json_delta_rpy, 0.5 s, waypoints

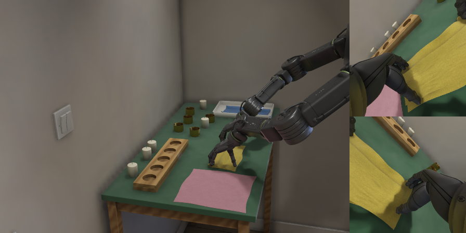R 568 -90 13, 0 0 -100, 100 0 0, 56, tips 10 0 105, 17 68 105, 4 68 105, -11 71 102, -23 72 92. L 561 104 13, 0 0 -100, -100 0 0, 77, tips 8 11 103, 17 -80 105, 3 -77 105, -10 -79 102, -23 -78 90. Base. Camera 262 1504 749, 31 -88 -35, -95 -32 -5

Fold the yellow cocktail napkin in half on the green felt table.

{"right": {"position": {"x": 0.7, "y": -0.8, "z": 16.9}, "rotation": {"roll": 0.0, "pitch": 0.2, "yaw": -0.1}, "grip": 0.73, "thumb": {"thumb_x": -0.1, "thumb_y": -1.2, "thumb_z": -0.1}, "index": {"index_x": 0.1, "index_y": 2.4, "index_z": 0.2}, "middle": {"middle_x": 0.0, "middle_y": 1.3, "middle_z": 0.7}, "ring": {"ring_x": 0.0, "ring_y": -0.6, "ring_z": 0.0}, "little": {"little_x": 0.1, "little_y": -0.7, "little_z": 0.0}}, "left": {"position": {"x": 0.8, "y": 0.8, "z": 17.1}, "rotation": {"roll": 0.0, "pitch": 0.3, "yaw": 0.0}, "grip": 0.97, "thumb": {"thumb_x": 0.1, "thumb_y": 0.1, "thumb_z": 0.0}, "index": {"index_x": -0.1, "index_y": -0.2, "index_z": 0.0}, "middle": {"middle_x": 0.0, "middle_y": -3.2, "middle_z": 0.5}, "ring": {"ring_x": 0.0, "ring_y": -0.2, "ring_z": 0.0}, "little": {"little_x": -0.3, "little_y": -1.4, "little_z": -0.8}}}
